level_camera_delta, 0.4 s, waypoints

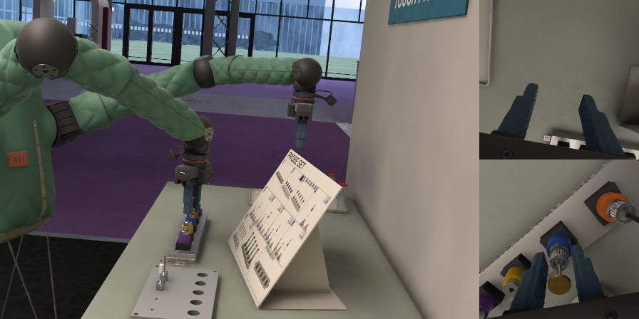R -93 450 1617, 0 100 0, 48 0 88, 27. L 202 283 1834, 0 100 0, -4 0 -100, 46. Base. Camera 1375, 1 19 98, 100 -8 0

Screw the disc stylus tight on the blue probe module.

R500500500500397500500 L500500499
